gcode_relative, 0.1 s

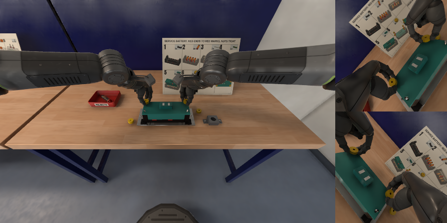R 562 -84 83, 0 -1 -100, 95 31 0, 17, tips 14 31 124, 24 62 125, 6 63 125, -10 42 57, -22 41 52. L 561 102 83, 0 0 -100, -94 35 0, 17, tips 15 -31 124, 24 -63 125, 5 -62 125, -10 -42 57, -22 -41 51. Base. Head 0 36. Camera 165 2 413, 70 0 -71, 0 -100 0

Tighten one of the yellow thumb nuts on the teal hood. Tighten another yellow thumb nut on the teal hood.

T1 G91 G1 X0.0 Y0.0 Z0.0 A0.0 B0.0 C-8.7 S2.0
T1 M100 (thumb) 1.3 0.4 -0.1
T1 M100 (ring) -0.1 1.0 -1.1
T1 M100 (little) -0.4 1.2 -1.0
T2 G91 G1 X0.0 Y0.0 Z0.0 A0.2 B0.0 C-8.4 S2.2
